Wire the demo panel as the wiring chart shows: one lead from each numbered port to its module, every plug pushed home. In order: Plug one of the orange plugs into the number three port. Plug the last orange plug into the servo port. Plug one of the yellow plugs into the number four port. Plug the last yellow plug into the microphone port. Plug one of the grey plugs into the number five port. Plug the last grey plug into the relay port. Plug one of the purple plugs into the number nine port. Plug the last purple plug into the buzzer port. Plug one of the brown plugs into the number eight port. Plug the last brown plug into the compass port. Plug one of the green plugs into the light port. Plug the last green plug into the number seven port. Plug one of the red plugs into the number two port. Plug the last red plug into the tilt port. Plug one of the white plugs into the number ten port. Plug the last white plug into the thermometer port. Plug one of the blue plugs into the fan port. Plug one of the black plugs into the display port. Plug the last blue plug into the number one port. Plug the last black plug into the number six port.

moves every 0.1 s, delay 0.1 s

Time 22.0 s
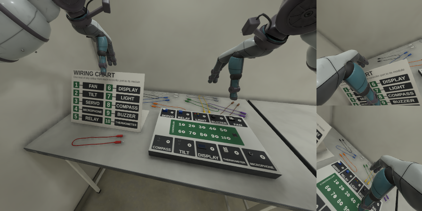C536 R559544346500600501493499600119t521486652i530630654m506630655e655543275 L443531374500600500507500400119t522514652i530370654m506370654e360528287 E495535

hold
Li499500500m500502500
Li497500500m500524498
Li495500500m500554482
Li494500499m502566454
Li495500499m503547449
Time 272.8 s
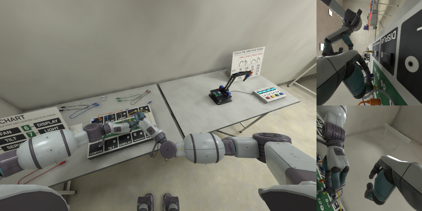C551 R470636341463533587447416510005t524540633i527577636m509554593e619616287 L452667348531556576405524521000t524456633i528431635m509445579e337590244 E500551

L498501494
L498500490
L498501490
L499502493
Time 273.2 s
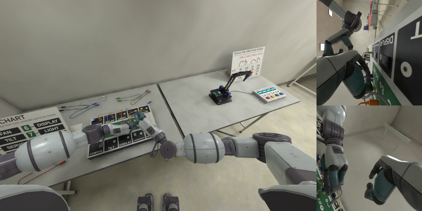C551 R470636341463533587447415510005t524540633i527577636m509554593e619616287 L452667346531556576405524521000t522456633i528432635m509445579e337590242 E500551

L499502496
hold
L499502497
hold
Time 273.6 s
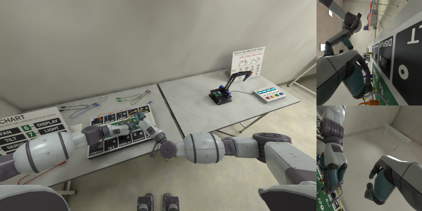C551 R470636341463533587447416510005t524540633i527577636m509554593e618616286 L451667345531556577405524522000t521456633i528432635m509445579e337589241 E500551

hold
hold
hold
L501503500
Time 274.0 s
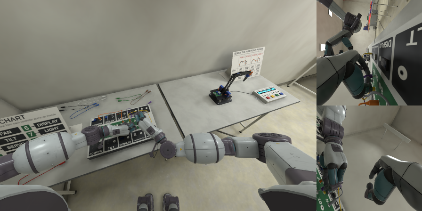C551 R470636341463533587447416510005t524540633i527577636m509554593e619616287 L451667345531556576405524522000t521456633i528432635m509445579e336589241 E500551

L501504501
L500504499
hold
hold
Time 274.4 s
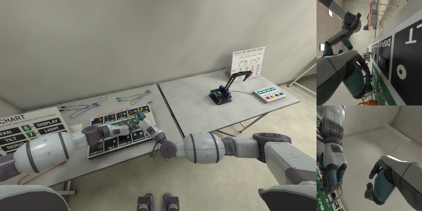C551 R470636341463533587447416510005t524540633i527577636m509554593e619616286 L451668345531556576405524522000t521456633i528432635m509445579e337590241 E500551

L500502498
hold
hold
hold
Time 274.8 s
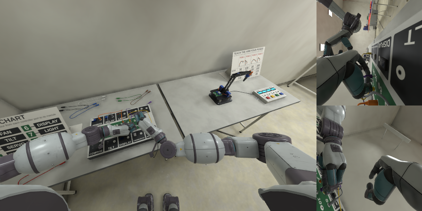C551 R470636341463533587447415510005t524540633i527577636m509554593e619616287 L451668345531556576405524522000t521456633i528432635m509445579e337590241 E500551

L500504497500499502500t505484492i502515492m500499500
L500506497501499504500t505482491i503518490
L500507497t506481490
L500508499i501518489
L500508500t507481490
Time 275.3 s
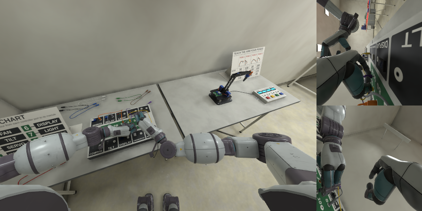C551 R470636341463533587447415510005t524540633i527577636m509554593e618616287 L451669344529556577404520521000t520456633i528432636m509444579e337590241 E500551

L500510500
L500511500
L500512500499500500500
L500511500
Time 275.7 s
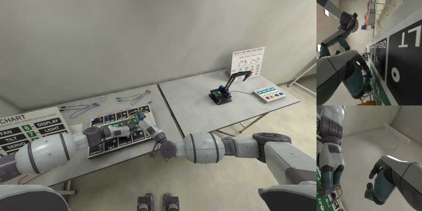C551 R470636342463533587447415510005t524540633i527577636m509554593e618616287 L451670345529556577404520521000t518455632i528432636m509444579e337590242 E500551

L500511500
L500511500
hold
L499507500
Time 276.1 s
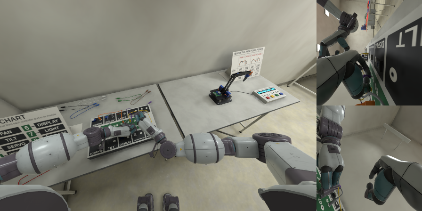C551 R470636342463533587447415510005t524540633i527577636m509554593e618616287 L451670345529557577404520521000t516455632i528432635m509444579e337591242 E500551

L499504499
L499503499
hold
hold
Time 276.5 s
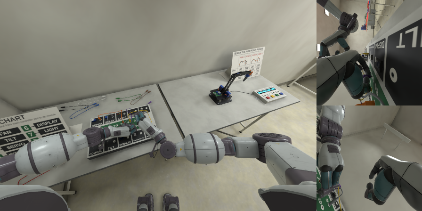C551 R470636341463533587448415510005t524540633i527577636m509554593e618616286 L451670344529557577404520521000t516455632i529432636m509444579e337590241 E500551

hold
hold
L500502500
L500500500t509488494i502512492m500501503
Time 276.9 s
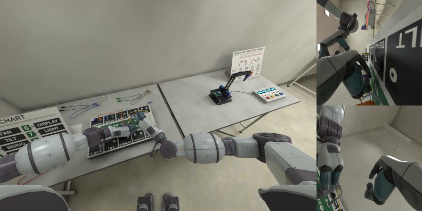C551 R470636341463533587447415510005t524540633i527577636m509554593e618616287 L451670344529557577404520521000t517455632i529432636m509444579e337590241 E500551

L500500500t506497498i499501497m500500507
Lt505504500i496492499m500503510
L501499500500500502500t505505501i494490500m500501510
L502494501501500504500t505505502i497491501m499500507
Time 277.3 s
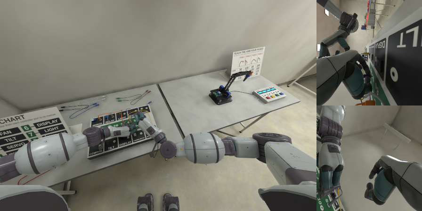C551 R470636341463533587447416510005t524540633i527577636m509554593e619616286 L451670344529557577404520521000t522457632i528428634m509447588e337590241 E500551

L501491501501500506500t503504501i499497500
L500492501501500506500t501501500
L501491501501500506500t499500500
L500493501501500506500t499499500i500501500
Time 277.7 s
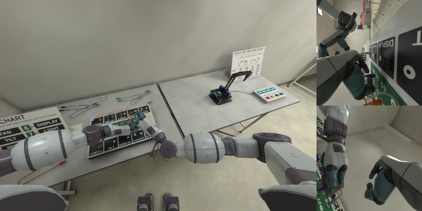C551 R470636341463533587448415510005t524540633i527577636m509554593e619616287 L451666345524557578403512521007t525461633i526422635m508446593e335584246 E500551

L500495501
hold
hold
hold
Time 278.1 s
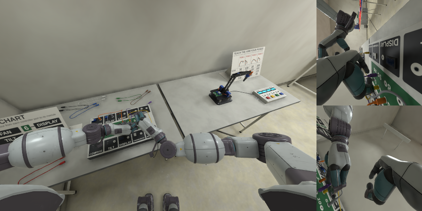C551 R470636341463533587447415510005t524540633i527577636m509554593e618616286 L451665345522558579403508521006t524461633i526423635m508446593e334579250 E500551

hold
Lt500498500i500502500
Lt500496500i501505500
Lt500496500
Lt500496500i501505500
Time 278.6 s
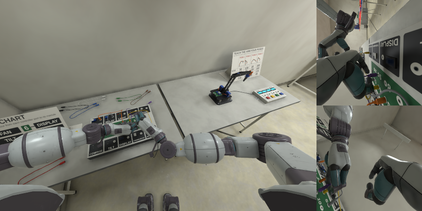C551 R470636341463533587447415510005t524540633i527577636m509554593e619616287 L451665345522558579403508521003t524459633i527425635m508446593e334579250 E500551

Lt500497500i500505500
Lt500501500i500505500
Lt500500499i500501499
Lt500497498i500502498m500500498
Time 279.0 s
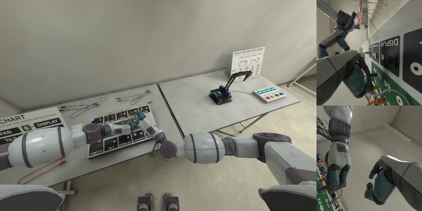C551 R470636341463533587447416510005t524540633i527577636m509554593e619616287 L451665345522558579403508521000t524456634i527430636m508446593e334579250 E500551

Lt501495498i501503499m501500497
Lm501500497
Lm500500498
Li500503498m500500498
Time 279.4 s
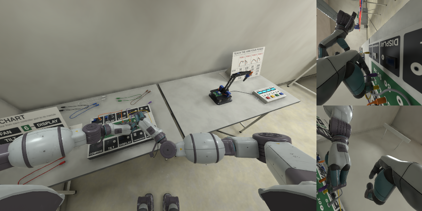C551 R470636341463533587447416510005t524540633i527577636m509554593e619616287 L451665345522558579403508521000t524455633i528431635m509446590e334579250 E500551

L500502500t501495499i500504498
L500504500t501495498m500500498
L500506500t501494498i501505498
L500507500
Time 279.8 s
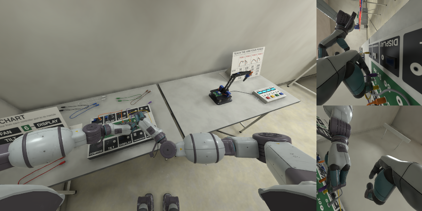C551 R470636341463533587447415510005t524540633i527577636m509554593e619616287 L451665345522558579403508521000t523455633i527431635m509446587e334579250 E500551

L500509500t502493497i501506497m500500499
L499510500
L499510500
L499510501t504492497i502508497m500500499
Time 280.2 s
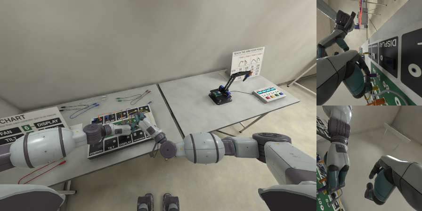C551 R470636342463533587448415510005t524540633i527577636m509554593e618616287 L451666345522558579403508521000t521454632i527431634m509446586e334580250 E500551

L500510501
L499510501
L500508501t504491496i501509497m500500498
hold
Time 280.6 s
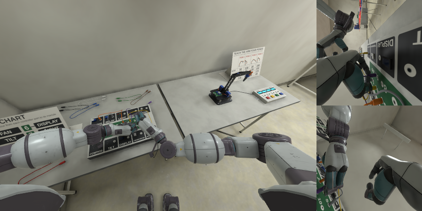C551 R470636341463533587447415510005t524540633i527577636m509554593e618616287 L451667345522558578403508521000t521454632i528431634m509446586e335581250 E500551

L500507501t504490496i501510496
L500504501t504489495m500500499
L500502501
Lt505488494i502511495m500500499
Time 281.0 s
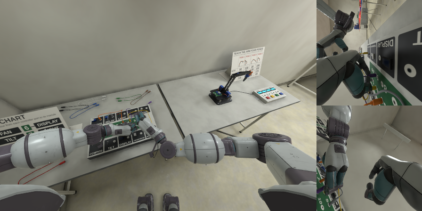C551 R470636341463533587447415510005t524540633i527577636m509554593e618616287 L451667345522558578403508521000t521454633i528432634m509446584e335581250 E500551

hold
Lt504487494m500499499
Lt504486493i502512494m500499499
hold
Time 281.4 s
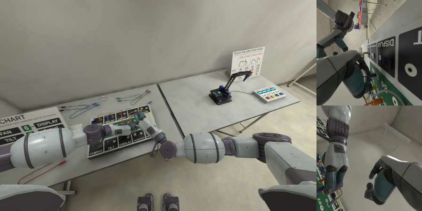C551 R470636341463533587447415510005t524540633i527577636m509554593e619616287 L451667345522558579403508521000t522454633i528432634m509445582e335581250 E500551

hold
Lm500500499
Lt504493496i501505497m500500502
Lt503502499i500496500m500501506
Lt503506501i499491502
Lt503506501i499491502
Lt502506501i499493501m500500506
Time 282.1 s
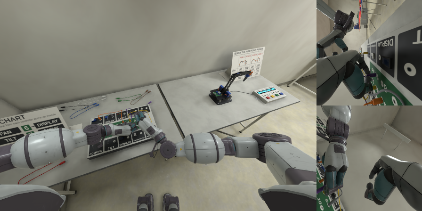C551 R470636341463533587447416510005t524540633i527577636m509554593e619616287 L451667345522558578403508521000t523457632i527428634m509446587e335581249 E500551

Lt500503500i499498500
L501500499t499500500
R507500501498500499500 L500498497i500501500
R523498504495499496500 L497493491i500501500
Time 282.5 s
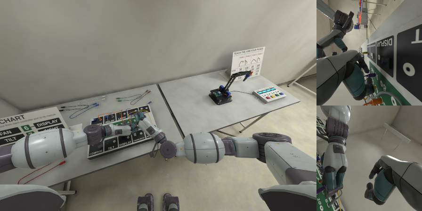C551 R470636341463533587447415510005t524540633i527577636m509554593e619616287 L451667345522558579403508521007t524462633i526422635m509446593e335581249 E500551

R538496507491499494500e537467494 L495485486
R542495506489498493500e540460494 L494474485
R536496505489498494500e534463494 L496468488500499500500
R527497504491499495500e525471494 L497469494498497500500
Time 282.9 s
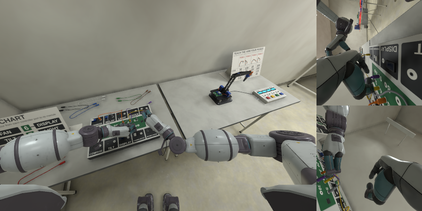C551 R482635343465545582441421518005t524540633i527577636m509554593e631605284 L450661340522558579403508521006t524461633i526423635m509446593e332576246 E500551

R520498504492500496500e518477496 L499473498497496501500
R518498504493500496500e516479497 L500474502496494501500e496475509
R520498505492500496500e517477497 L502476506494491501500e498482511
R524497504491500495500e518473496 L505478510492488501500
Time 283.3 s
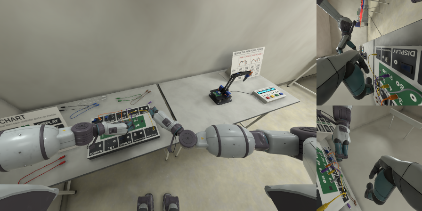C551 R492634345467556576436428526005t524540633i527577636m509554593e640594282 L449650339517560578401507515006t524461633i526423635m509446593e330564247 E500551

R526497505490500495500e518470495 L507481516491486501500
R526497505489501495500e518468496 L508486519490485501500
R526498505488501495500 L508490521489484500500
R526497505488501495500 L508492521490484500500
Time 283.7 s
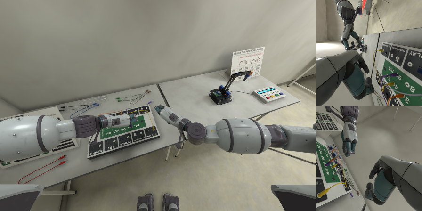C551 R502634347472568568432436535005t524540633i527577636m509554593e647583281 L450642345502570571400507496006t524461633i526423635m509446593e331562256 E500551

R525496505488502495500 L508494521490484499500
R525497504488502496500 L508495520490484499500
R525497504489503496500e510470497 L508496519490483498500
R525497505489503496500 L508496519491483497500
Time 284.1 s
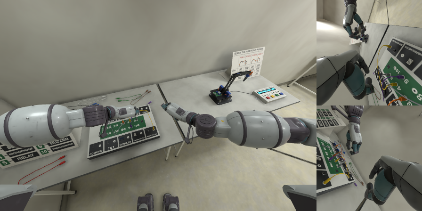C551 R513633348478580556429448546005t524540633i527577636m509554593e653571278 L453640352488580559404505473006t524461633i526423635m509446593e335565267 E500551

R523497505489504496500 L507498519491483497500
R524497504489504497500 L507498519491484497500e515506527
R523497504489504497500 L507498518492484496500e515505525
R524497504489505497500 L506498518492484496500
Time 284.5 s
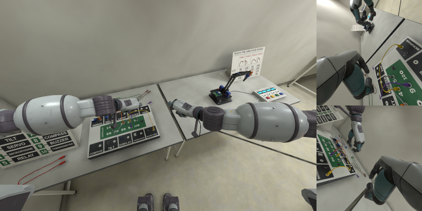C551 R524633349485588545429459557005t524540633i527577636m509554593e656560276 L456639359479588543413504450006t524461633i526423635m509446593e341569278 E500551

R524498504490505497500 L506500517492483495500
R524497504490505498500 L506500517492483495500
R524497505490506498500e506480494 L506500517493483494500
R524497505491506498500e504481495 L506500516494484494500
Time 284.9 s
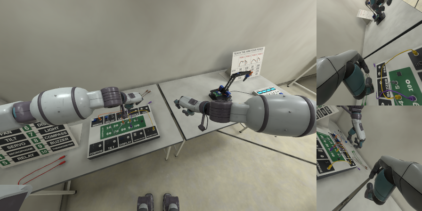C551 R534632350491594533432470567005t524540633i527577636m509554593e659552273 L458639366477594527428502431006t524461633i526423635m509446593e347571286 E500551

R525498504492506498500 L506500516494484494500
R525498504492507498500 L506500517495483493500
R526498504492507498500 L506500516495483493500
R526498504492507499500 L505502516496483493500e511506511
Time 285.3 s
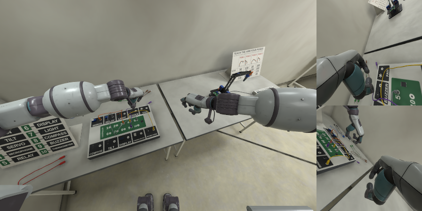C551 R544631352496597522438480576005t524540633i527577636m509554593e661546269 L461639372482597513447501416006t524461633i526423635m509446593e353575292 E500551

R527497505493508499500 L506501516496484492500
R527497505493508499500 L505501516497484492500
R529498504493508499500 L506502516497483492500
R530497505494508499500 L505502516498483492500
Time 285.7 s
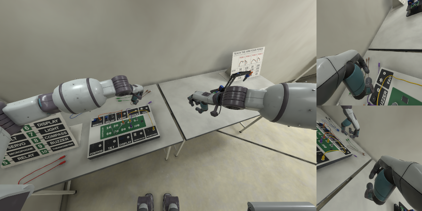C551 R556631353499599512446489583005t524540633i527577636m509554593e663543265 L463640379491600503468500405006t524461633i526423635m509446593e357578297 E500551

R532496505495508500500e505494485 L506503516499483492500
R534497505495508500500e506494483 L505504516499483492500
R537497506496509500500e506497481 L506504516500483491500
R540496506496509500500e506499478 L506503516501483491500
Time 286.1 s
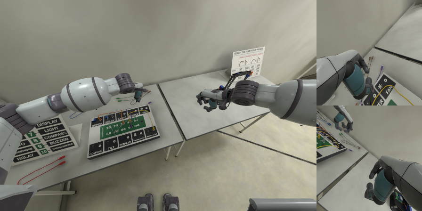C551 R569629355500600504456496590005t524540633i527577636m509554593e665540258 L466641385503600499492499400006t524461633i526423635m509446593e362583299 E500551

R543497506497508500500e506500477 L506507515501484492500
R542496506498505500500 L507506516501484492500
R533497505 L506510515501483492500
R516498503 L507511515503483492500e513516502
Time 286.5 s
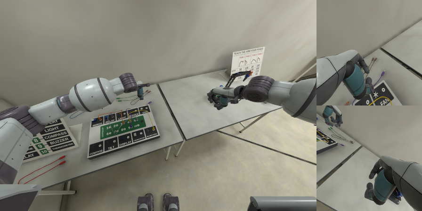C551 R586628357500600500466500594005t524540633i527577636m509554593e668541249 L469643392516599501516499401006t524461633i526423635m509446593e367589301 E500551

L506513514504483492500e513517501
L505517512504483492500e513520499
L503521510504483492500e513523496
L504523507505483492500e513524494
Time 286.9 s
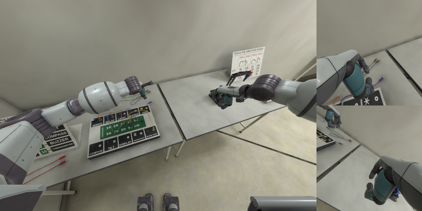C551 R590627358500600500466500594005t524540633i527577636m509554593e668541246 L472648398526596510539499408006t524461633i526423635m509446593e372596301 E500551

L503526504506483493500e513525491
L502530501506483494500e514528489
L501532500506486495500e513526488
L500534499504490496500e512522489
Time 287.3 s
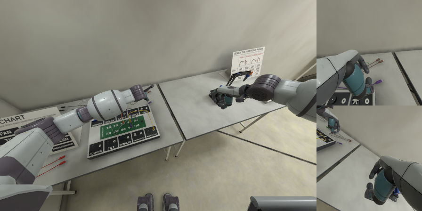C551 R590627358500600500466500594005t524540633i527577636m509554593e668541246 L473658401533592523560499420006t524461633i526423635m509446593e377606298 E500551

R500500500 L501528499503494498500e509516492
L500516499502497499500e505509496
R500501500500501500500 L500506499
R500500500 L500501500500499500500
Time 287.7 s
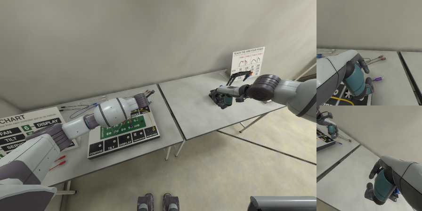C551 R590627358500600500466500594005t524540633i527577636m509554593e668541246 L474669401534589530568500426006t524461633i526423635m509446593e381613295 E500551

hold
hold
hold
hold
